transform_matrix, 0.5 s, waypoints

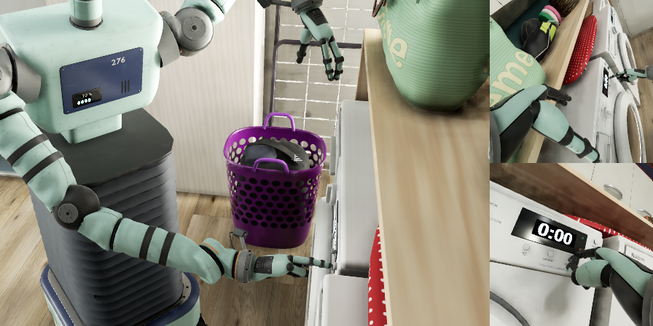R 654 168 713, 44 75 -50, 70 6 71, 0, tips 28 65 79, 24 92 102, 4 34 54. L 450 336 1037, 0 0 -100, -100 0 0, 81, tips 13 10 103, 18 -89 104, 3 -90 105. Camera 1178 -382 1491, -66 49 -56, 59 81 0
right matrix: -0.563 0.702 0.435 0.654 0.657 0.061 0.752 0.168 0.501 0.709 -0.496 0.713; gripper: 0.000; thumb: 0.028 0.065 0.079; index: 0.024 0.092 0.102; middle: 0.004 0.034 0.054
left matrix: 0.002 -1.000 -0.001 0.450 -1.000 -0.002 -0.002 0.336 0.002 0.001 -1.000 1.037; gripper: 0.081; thumb: 0.013 0.010 0.103; index: 0.018 -0.089 0.104; middle: 0.003 -0.090 0.105

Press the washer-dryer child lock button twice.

right matrix: -0.563 0.703 0.434 0.645 0.658 0.063 0.751 0.159 0.500 0.708 -0.498 0.713; thumb: 0.028 0.066 0.079
left matrix: 0.001 -1.000 -0.002 0.450 -1.000 -0.001 -0.002 0.336 0.002 0.002 -1.000 1.037
